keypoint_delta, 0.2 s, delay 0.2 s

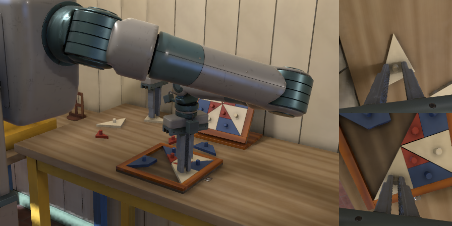R 59 569 1210, 0 100 0, 87 0 49, 12. L -47 576 1730, 0 100 0, -56 0 -83, 27. Base. Camera 1423, 1 31 95, 100 -3 0

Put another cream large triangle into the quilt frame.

R501501500488500494512500508 L499501500515501521486501477 B500500500
